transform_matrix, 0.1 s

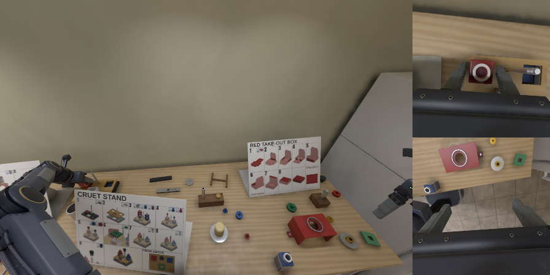R 253 -534 339, 0 0 -100, 0 -100 0, 110. L 565 650 80, 46 5 -89, 10 -100 0, 54. Base. Camera 60 0 743, 80 -1 -60, -1 -100 0
right matrix: 1.000 0.000 -0.002 0.253 0.000 -1.000 0.000 -0.534 -0.002 0.000 -1.000 0.339; gripper: 0.110
left matrix: 0.883 0.095 0.460 0.565 0.083 -0.995 0.047 0.650 0.462 -0.004 -0.887 0.080; gripper: 0.054
base: 0.000 0.000 0.000

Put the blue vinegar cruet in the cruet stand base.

right matrix: 1.000 0.000 -0.003 0.253 0.000 -1.000 0.001 -0.534 -0.003 -0.001 -1.000 0.339
left matrix: 0.885 0.078 0.460 0.565 0.068 -0.997 0.039 0.650 0.462 -0.003 -0.887 0.121
